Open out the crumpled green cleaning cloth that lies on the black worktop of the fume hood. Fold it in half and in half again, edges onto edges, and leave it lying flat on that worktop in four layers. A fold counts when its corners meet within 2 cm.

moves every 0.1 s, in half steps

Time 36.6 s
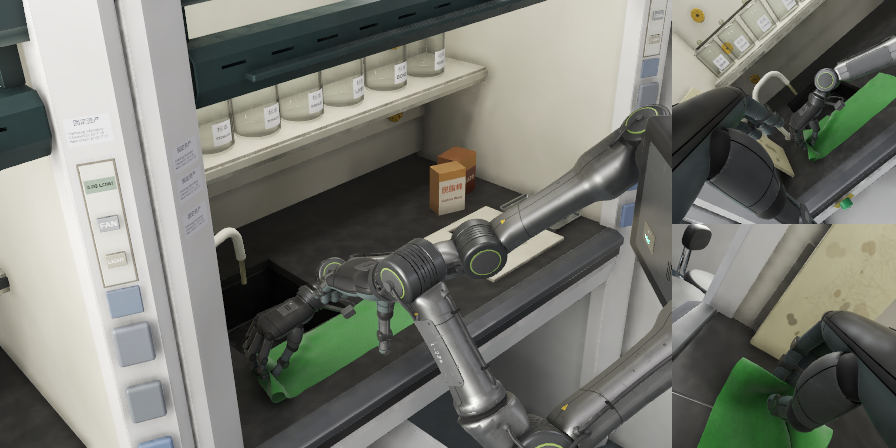C528 R450767584470593480423464447016t518539648i525573649m505573649r485573645l467576630e568721626 L500693524486597521550525417114t518513647i525376648m505375649r485375645l467377622e562712461

R504500502l500502500
Rt500494501i500505500m500505500r500505500l500505500
Rt500493500i500506500m500506500r500507500l500506500
hold
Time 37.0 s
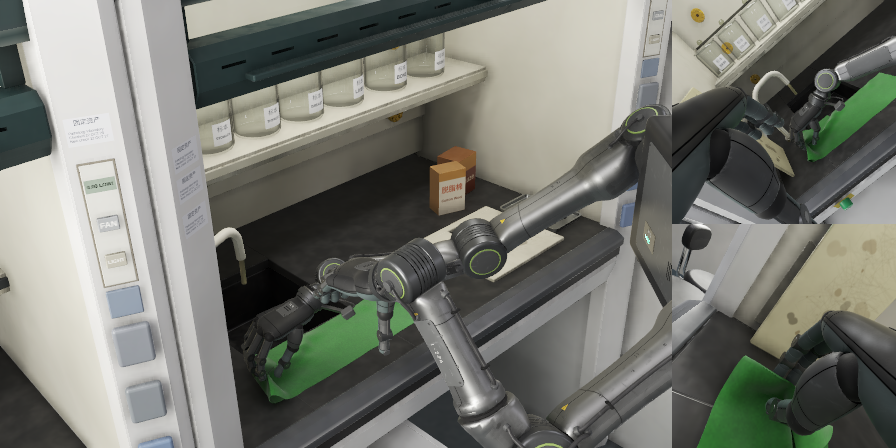C528 R450767584470593480423464447028t518533648i525578649m505578649r485579645l467581630e568720626 L500693524486597521550525417114t518513647i525376648m505375649r485375645l467377622e562712461

Rt500497500i500503500m500503500
hold
Rt500499500i500502500m500502500r500501500l500502500
R506488501t500498500i500503500m500503500r500502500l500503500
R507476503t500499500i500501500m500501500r500501500l500501500
R509458504t500496500i500503500m500503500r500503500l500503500
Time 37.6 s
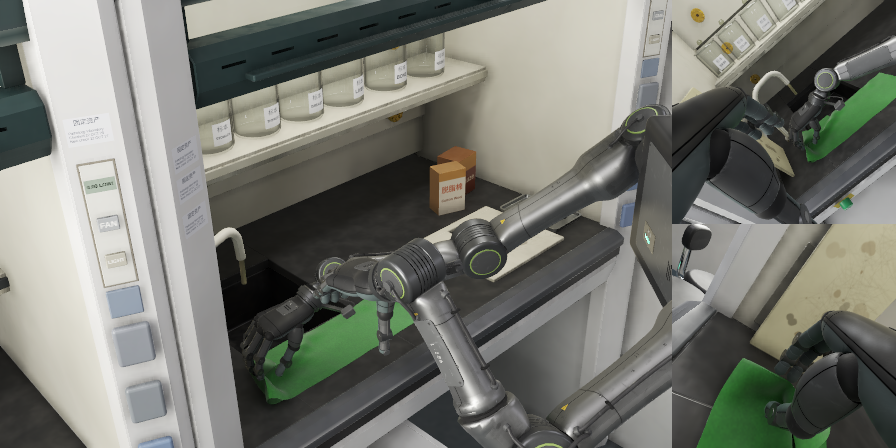C528 R450766584470593480423464447035t518530648i525582649m505582649r485583645l467585630e568721626 L500693524486597521550525417114t518513647i525376648m505375649r485375645l467377622e562712461

R512444508
R519438516501498498500
R531438528502498496500
R550444548505496494500
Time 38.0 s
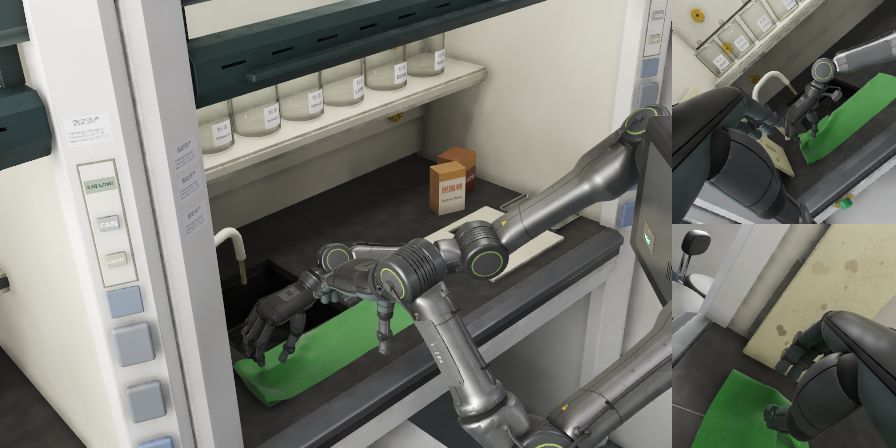C528 R453757586470593480423464446040t517526648i525584649m505584649r485585645l467587630e570723628 L500693524486597521550525417114t518513647i525376648m505375649r485375645l467377622e562712461

R570452568506494492500
R586460585508492488500
R596464596509490486500
R600468602509490486500
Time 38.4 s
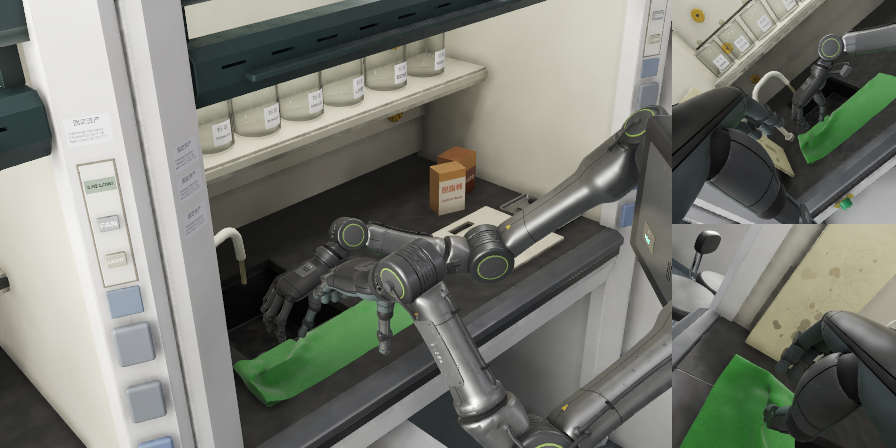C528 R463751596474595483424469443040t517526648i525584649m505584649r485585645l467587630e576731637 L500693524486597521550525417114t518513647i525376648m505375649r485375645l467377622e562712461

R602472603509490485500
R605480602509492485500
R606490600509492485500
R607502601509494485500
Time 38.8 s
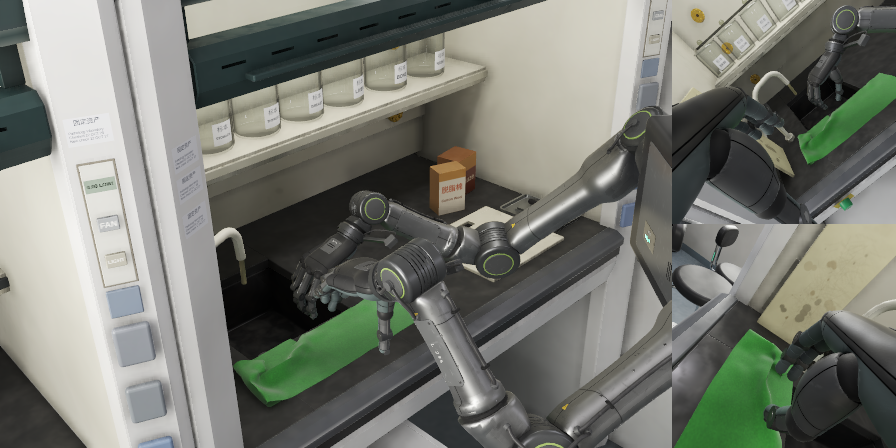C528 R481747614483598487425478438040t517526648i525584649m505584649r485585645l467587630e583736650 L500693525486597521550525417114t518513647i525376648m505375649r485375645l467377622e562712461

R607512601509494486500
R607518601509496486500
R608522599509496486500
R608522599509498486500
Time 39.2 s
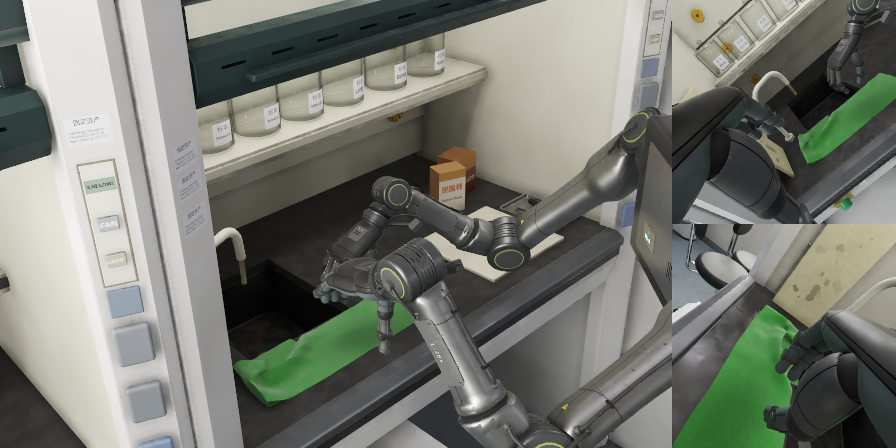C528 R498749630489599492425486435040t517526648i525584649m505584649r485585645l467587630e594741665 L500693525486597521550525417114t518513647i525376648m505375649r485375645l467377622e562712461

R606522598509496486500
R602520594510498487500
R593518585508496488500
R574514568507498490500
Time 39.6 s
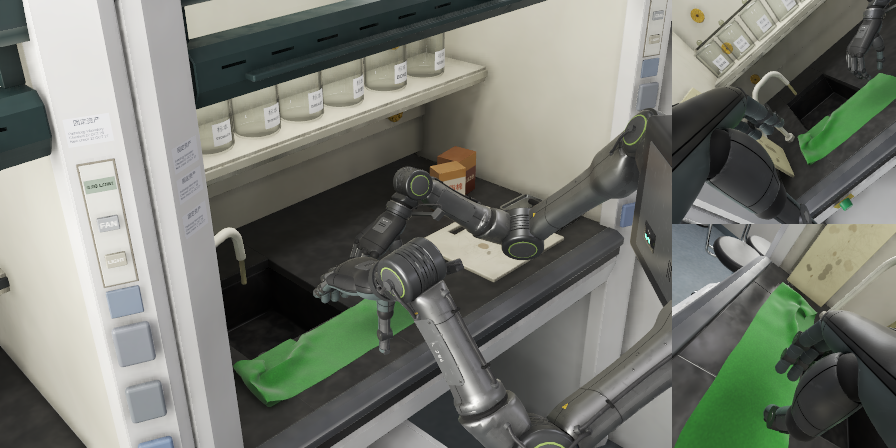C528 R515753646495600497425494434040t517526648i525584649m505584649r485585645l467587630e606743680 L500693525486597521550525417114t518513647i525376648m505375649r485375645l467377622e562712461

R554510550
R531506528
hold
R507500503501500498500
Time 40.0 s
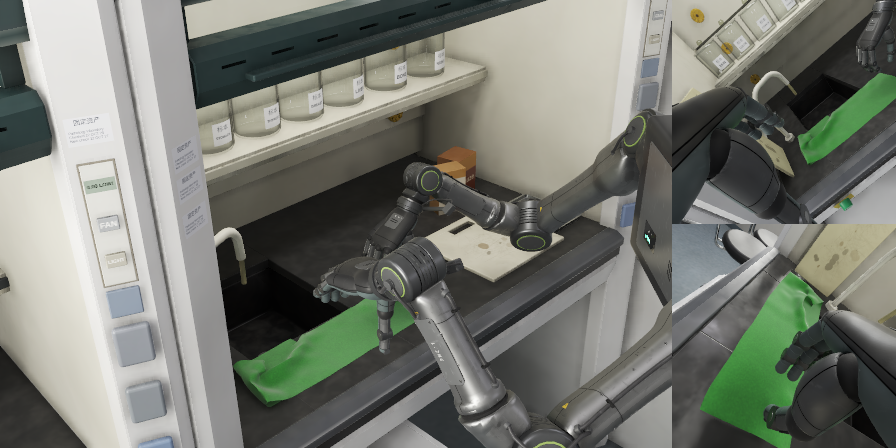C528 R521754652498600498425497433040t517526648i525584649m505584649r485585645l467587630e612742686 L500693525486597521550525417114t518513647i525376648m505375649r485375645l467377622e562712461

hold
hold
hold
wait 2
R499500497
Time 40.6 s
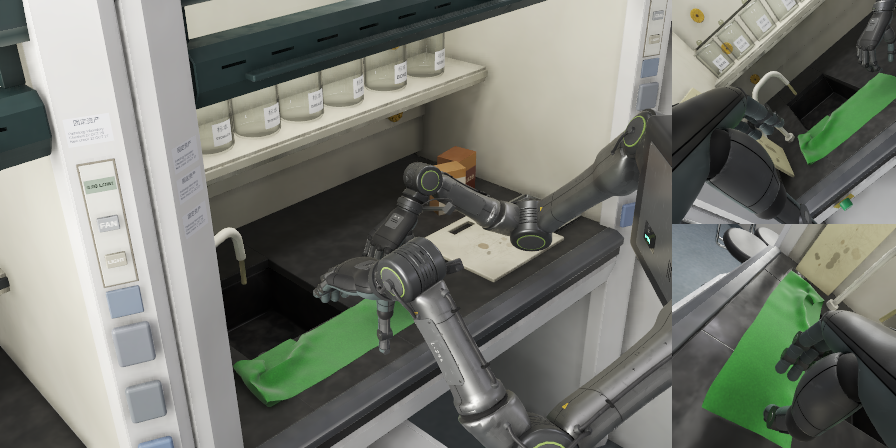C528 R522754653498600499425498433040t517526648i525584649m505584649r485585645l467587630e612742686 L500693525486597521550525417114t518513647i525376648m505375649r485375645l467377622e562712461

hold
hold
hold
hold
R498516495
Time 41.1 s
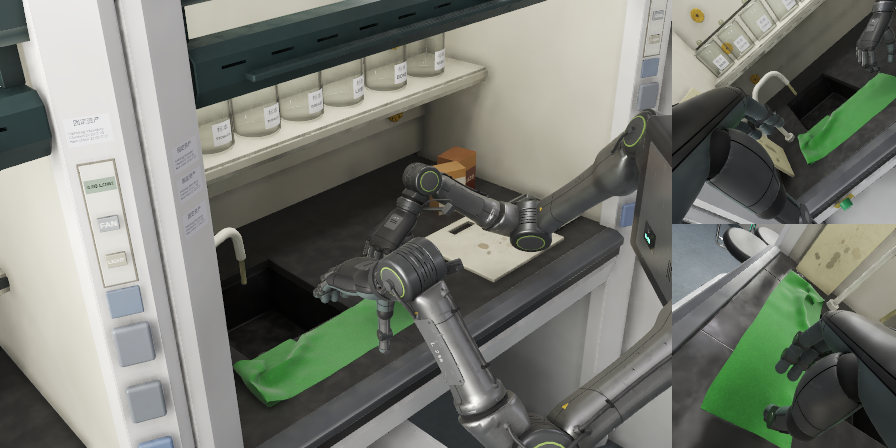C528 R522755652498600499425498433040t517526648i525584649m505584649r485585645l467587630e611742686 L500693525486597521550525417114t518513647i525376648m505375649r485375645l467377622e562712461

R493538490
R489568486
R487582485
R492580489
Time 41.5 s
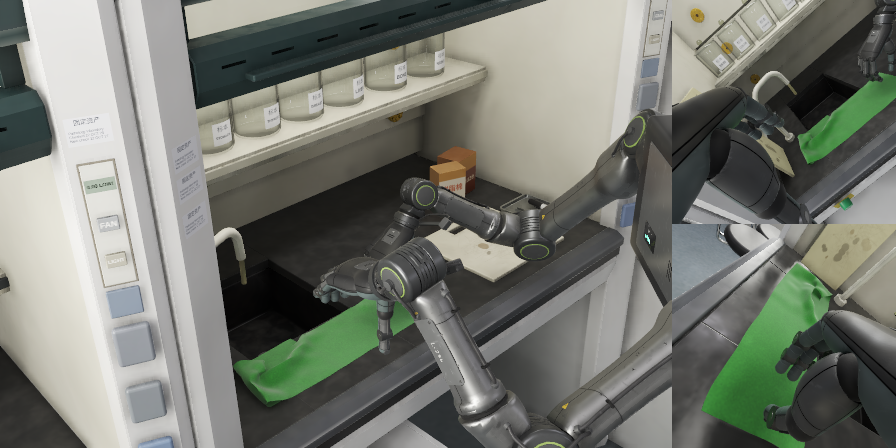C528 R519765650499600499425498433040t517526648i525584649m505584649r485585645l467587630e613746681 L500693525486597521550525417114t518513647i525376648m505375649r485375645l467377622e562712461

R496568494
R501550498
R502534501
R502518501
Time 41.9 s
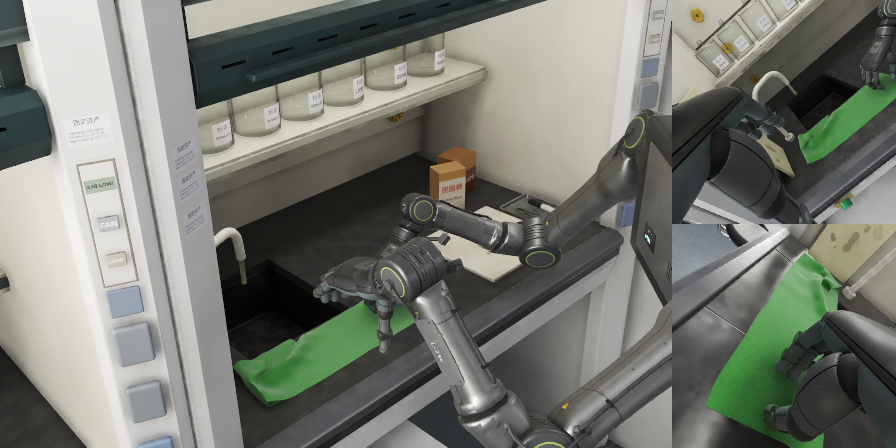C528 R519774650499600499425498433040t517526648i525584649m505584649r485585645l467587630e615749677 L500693525486597521550525417114t518513647i525376648m505375649r485375645l467377622e562712461

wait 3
R503502499t501501500
R503506499
hold
hold
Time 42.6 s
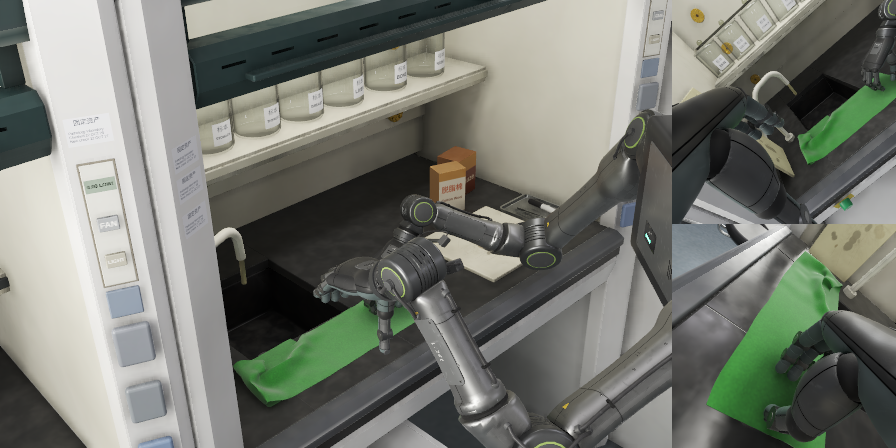C528 R519774650499600499425498433040t517526648i525584649m505584649r485585645l467587630e615750677 L501693525486597521550525417114t518513647i525376648m505375649r485375645l467377622e562712461

R501506498
hold
hold
R504506502t501504500i500497500m500497500r500497500l500498500
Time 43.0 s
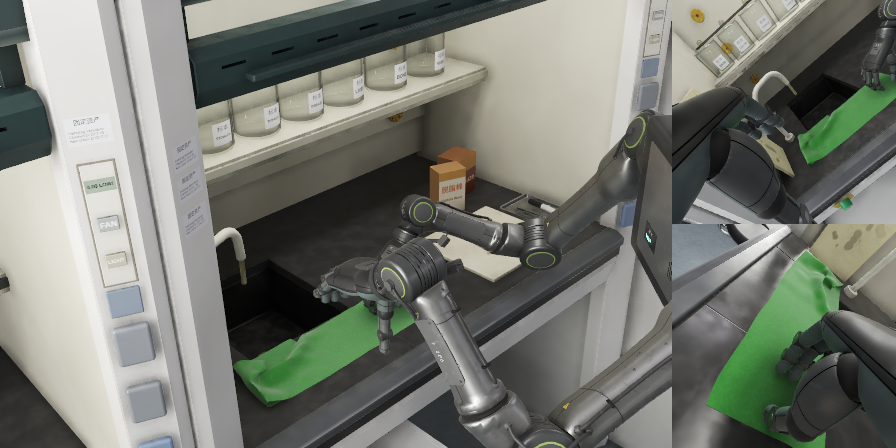C528 R519774650499600500425499433040t517526648i525584649m505584649r485585645l467587630e615750676 L501693525486597521550525417114t518513647i525376648m505375649r485375645l467377622e562712461

R507506503i500498500m500499500r500494500l500494500
R508506506t501508499i500497500m500498500
R508506506t501512498i500495499m500497499r500495500l500495500
R508506506
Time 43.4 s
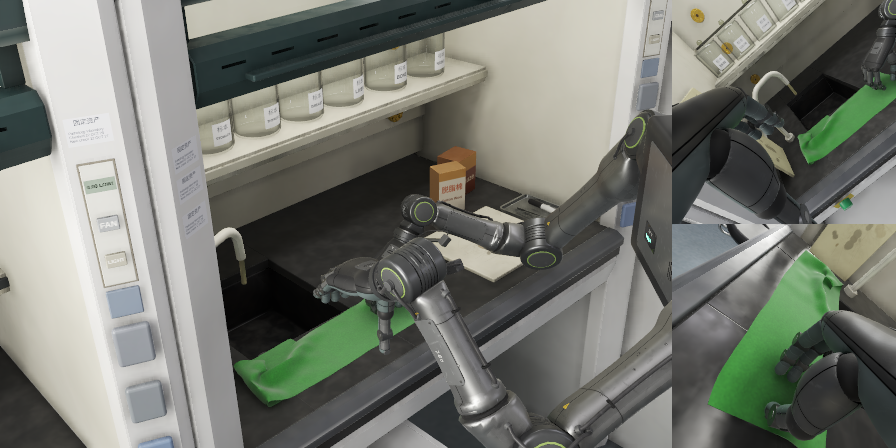C528 R520774651499600499425499433033t518531647i525581649m505582649r485579645l467582630e616750677 L501693525486597521550525417114t518513647i525376648m505375649r485375645l467377622e562712461

R508504506i500495499m500497499r500498500l500498500
R510504507t501505499m500498500r500498500l500498500
R512502508i500497500m500498500r500498500l500497500
R512502508i500497500m500498500r500498500
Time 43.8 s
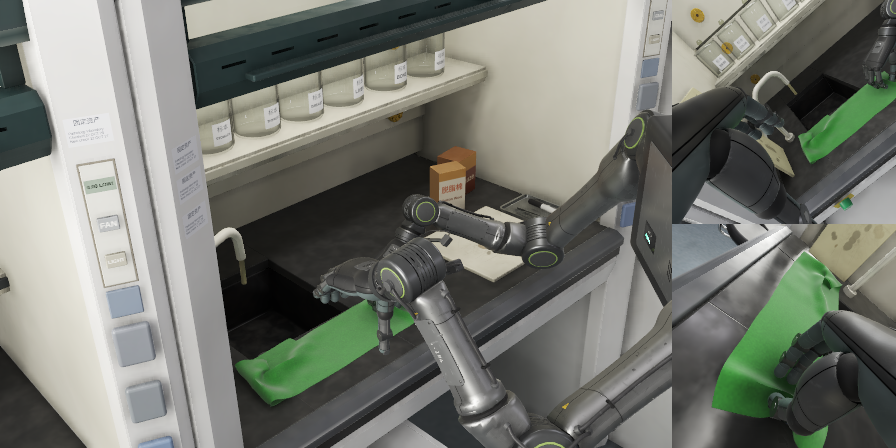C528 R520775651498600499425498433020t519540646i525577648m505579648r485576645l467579630e617750678 L500693525486597521550525417114t518513647i525376648m505375649r485375645l467377622e562712461

R512502508t500502500i500497500m500498500r500498500
R509502509i500497500m500498500r500498500l501498500
R509502509t500502500m500498500r500498500
R509502509t500502500i500497500m500498500r500498500l500498500
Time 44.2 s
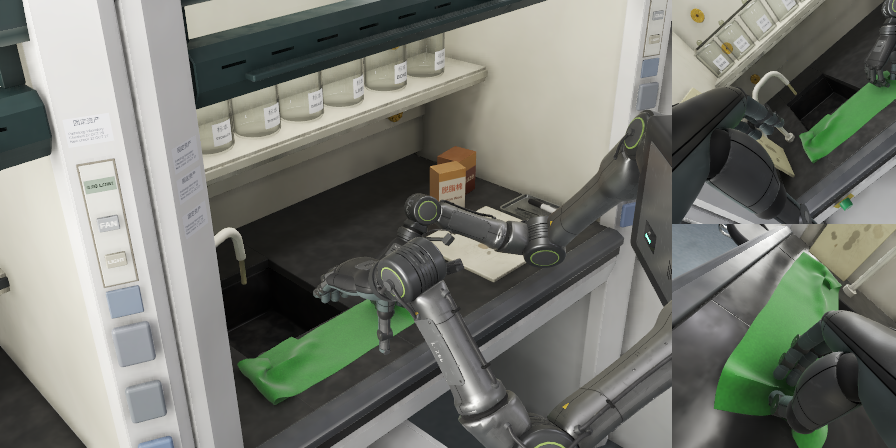C528 R522775652498600499425498433015t519542645i525574648m505576648r485574645l467576630e618750679 L500693525486597521550525417114t518513647i525376648m505375649r485375645l467377622e562712461

R510502507t500502500m500498500r500498500l500498500
Rt500502500i500497499m500498500r500498500l500498500
Rt500502500m500498500r500498500l500498500
R504500502i500498500l500498500
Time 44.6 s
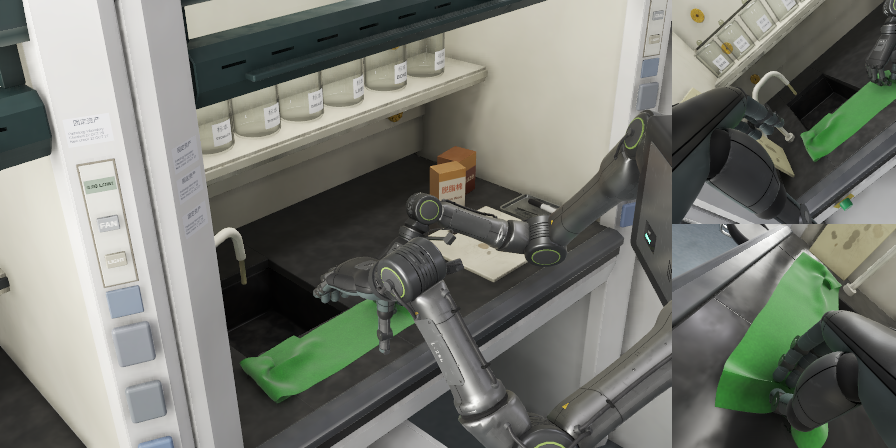C528 R523775653498600499425498433010t519545645i525571647m505574648r485572645l467574630e619750680 L500693525486597521550525417114t518513647i525376648m505375649r485375645l467377622e562712461

Rt500501500m500499500r500498500
R502496501t500501500i500498500m500499500
Rt500502500m500498500r500498500l500499500
R502496501l500498500
R503494499i500498500
Rt500501500m500499500r500499500l500498500
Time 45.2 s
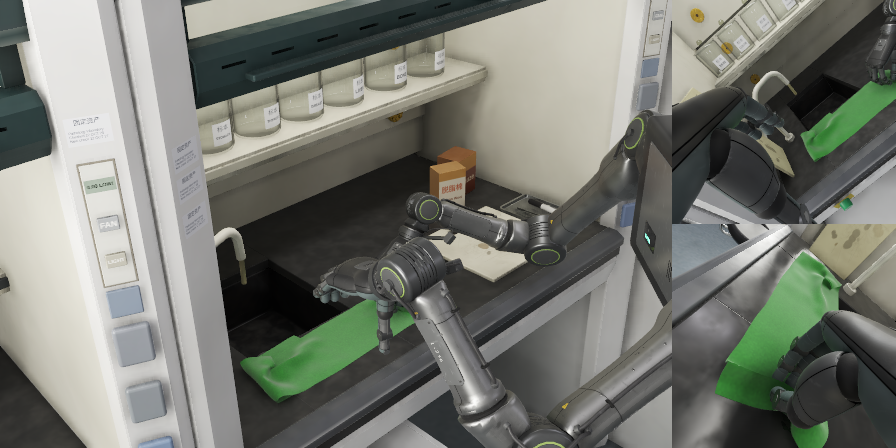C528 R523774653498600499425498433005t519547645i525569648m505571648r486569645l467571630e619750681 L500693525486597521550525417114t518513647i525376648m505375649r485375645l467377622e562712461

R503492499t500501500i500498500m500499500r500498500
R502488501t500502500m500498500l500499500
R504482502t499494502i500502501m500500501r500498500l500497500
R508480506t499497502i500500501m500497501r500495500l500494500
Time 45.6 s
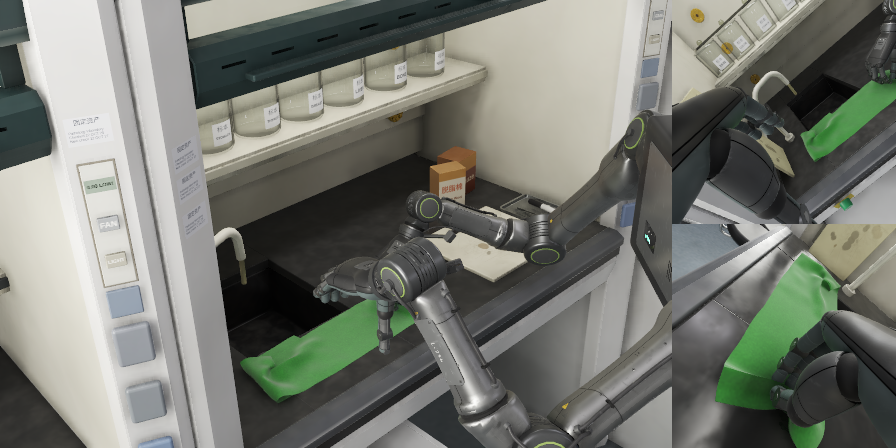C528 R523773653498600499425498433003t519548646i525568648m505570648r486567645l467569630e619749681 L500693525486597521550525417114t518513647i525376648m505375649r485375645l467377622e562712461

R518476513501500498500t499498502m500497501
R532468526i500497500m500496500r500495500l501494500
R547458537504500497500t500503501i500497501m500495500r500495500l501495500
R553454542504500495500t500504500i500497500m500495500r500495500
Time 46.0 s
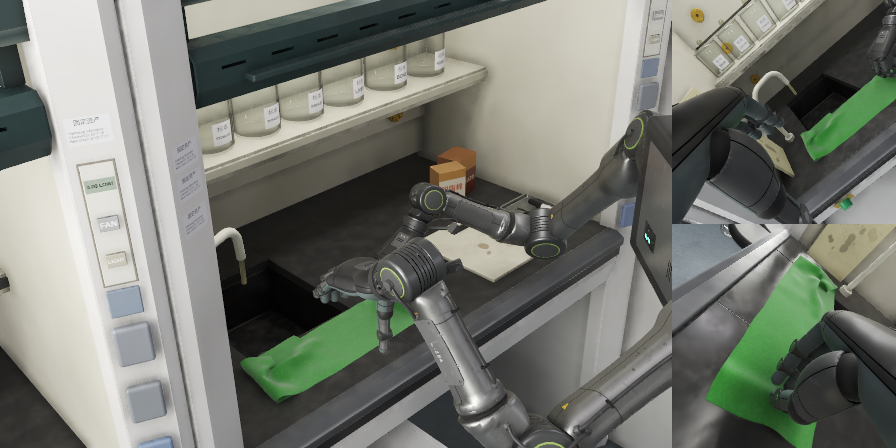C528 R526769656499600499425499433004t518545648i525567649m505567649r485562645l467563630e621747686 L500693525486597521550525417114t518513647i525376648m505375649r485375645l467377622e562712461

R540466532t500504500i500496500m500495500
Rt500504500i500495500r500501500l500500499
R507492503t500503499i500498500m500500499r500503500l500503500
Rt500508497i500495498m500499499
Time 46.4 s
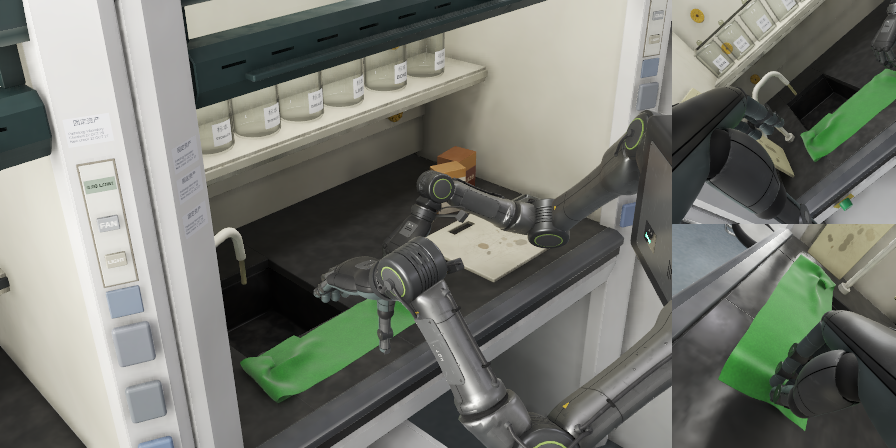C528 R532764661501600501425501433000t518549648i525563650m505561649r485559645l468561630e624744692 L501693525486597521550525417114t518513647i525376648m505375649r485375645l467377622e562712461

Rt501512496i499493497m500497499
Rt500504499i500497499m500498500
Rm500499500l500501500
R501498498t500500499i500499499m500502500r500502500l500502500
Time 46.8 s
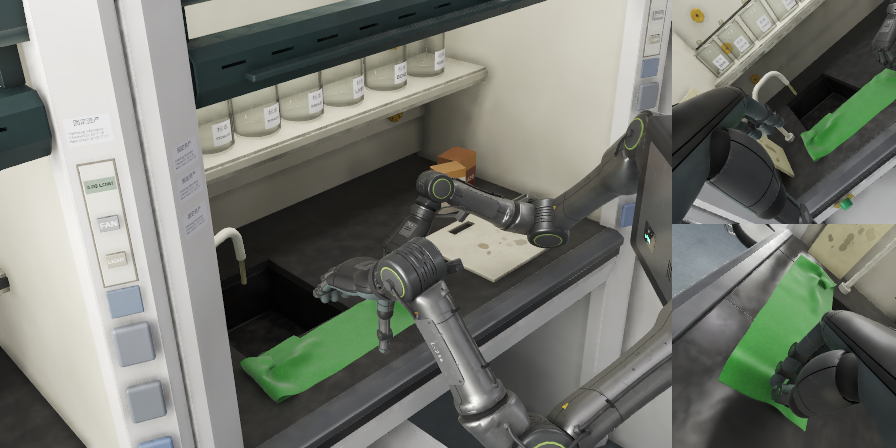C528 R532764661501600501425501433000t518551648i525563649m505560649r485561645l468563630e624744692 L500693525486597521550525417114t518513647i525376648m505375649r485375645l467377622e562712461

R498500495t500499500l500503500
R494502493t500494501i500504500m500506501r500507500l500506500
R493502490499500502500t500496501i500502501m500504501r500504500l500503500
R492502489t500494500i500505500m500506500r500506500l500505500
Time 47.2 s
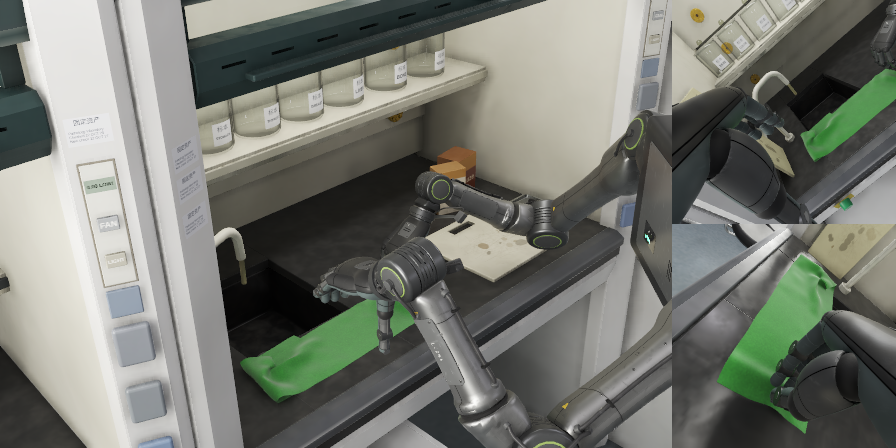C528 R531765660501600501425501433001t518546648i525566649m505565649r485566645l468568630e623744691 L500693525486597521550525417114t518513647i525376648m505375649r485375645l467377622e562712461

R492502489t500499500i500501500m500501500r500501500l500501500
R492502489499500502500t500496500i500504500m500504500r500504500l500504500
R492502489t500499500i500501500m500501500r500501500l500502500
R492502489t500495500i500505500m500505500r500504500l500505500
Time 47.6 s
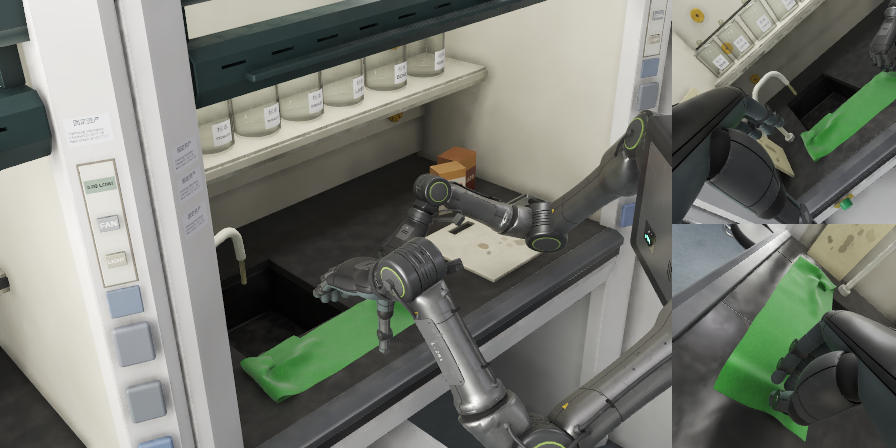C528 R529765658500600500425500433008t517543648i525569649m505569649r485570645l467572630e622745689 L500693525486597521550525417114t518513647i525376648m505375649r485375645l467377622e562712461

R492502489499500502500t501499500i500501500m500501500r500501500l500501500
R492502489t501496500i500504500m500504500r500504500l500503500
R492502489t500499500i500501500m500501500r500501500l500501500
R492502489t500495500i500504500m500504500r500504500l500505500
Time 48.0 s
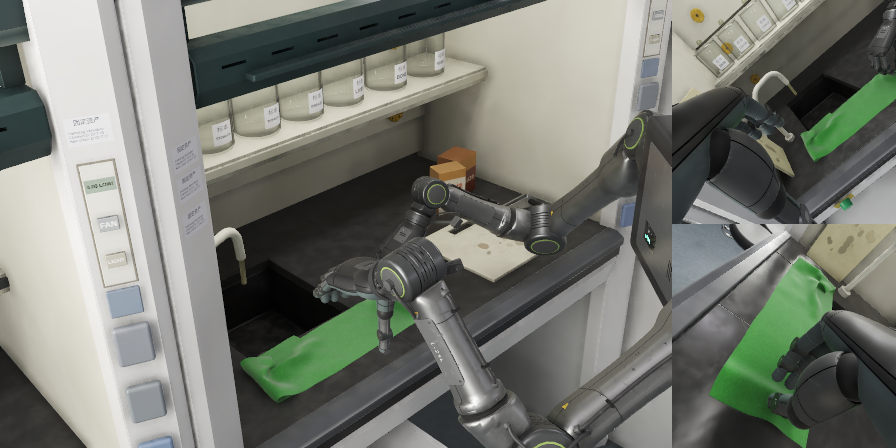C528 R527766657500600500425500433014t518540648i525572649m505572649r485573645l467575630e620746687 L500693525486597521550525417114t518513647i525376648m505375649r485375645l467377622e562712461

R492502489499500502500t500499500i500501500m500501500r500501500l500501500
R490502489t500496500i500504500m500504500r500504500l500504500
R490502489t500499500i500501500m500501500r500501500l500501500
R490502489497500501500t500496500i500504500m500504500r500504500l500504500
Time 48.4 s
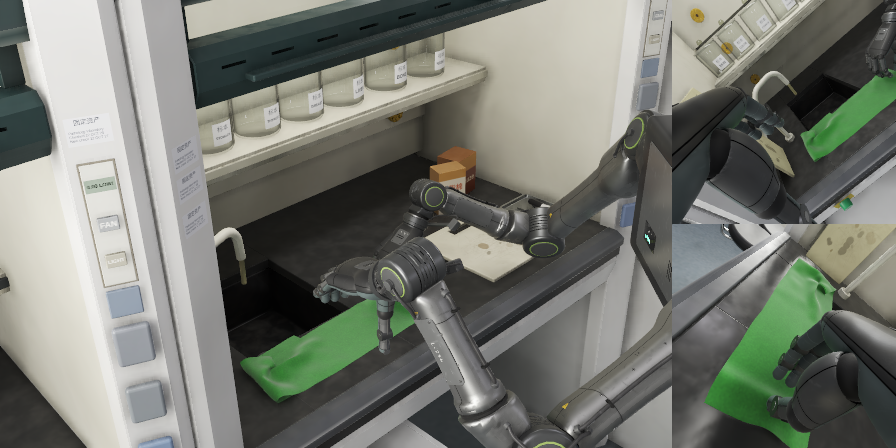C528 R525767655499600500425499433021t518537648i525575649m505575649r485576645l467578630e619747685 L500693525486597521550525417114t518513647i525376648m505375649r485375645l467377622e562712461

R492502489t500499500i500501500m500501500r500501500l500501500
R492502489t500496500i500504500m500504500r500504500l500504500
R492504489499500502500t500499500i500501500m500501500r500501500l500501500
R492506489t500495500i500504500m500504500r500504500l500504500
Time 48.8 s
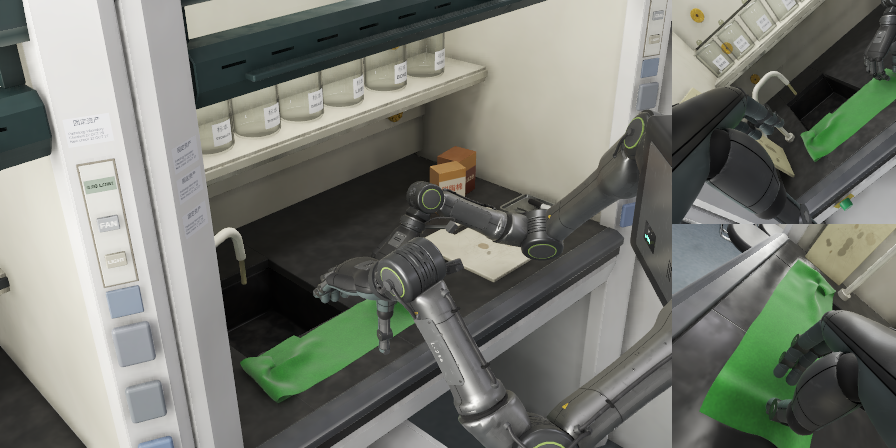C528 R524767653499600499425498433027t518534648i525578649m505578649r485579645l467581630e618747683 L500693525486597521550525417114t518513647i525376648m505375649r485375645l467377622e562712461

R493512490t500493500i500506500m500506500r500506500l500506500
R497522492t500490500i500510500m500510500r500510500l500510500
R500534496t500489500i500511500m500511500r500511500l500511500
R501536498t500489500i500511500m500511500r500511500l500511500
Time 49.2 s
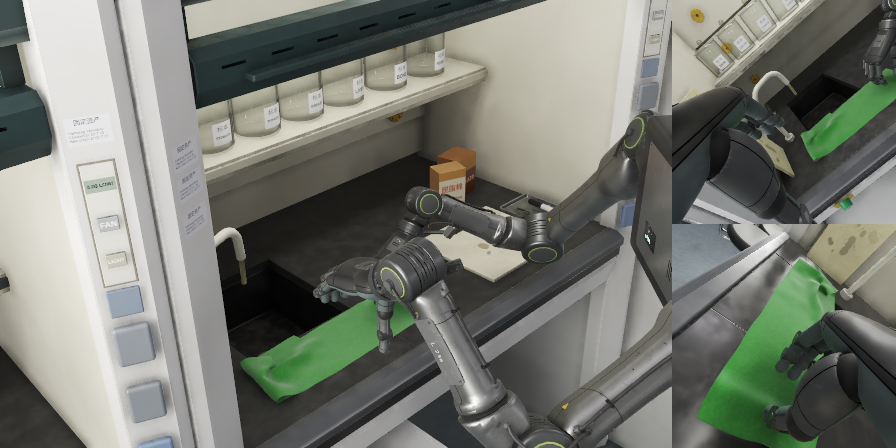C528 R522771652499600498426498433045t517524648i525587649m505588649r485588645l467591630e618749681 L500693525486597521550525417114t518513647i525376648m505375649r485375645l467377622e562712461

R502532501t500491500i500508500m500508500r500508500l500508500
hold
R503508499
hold
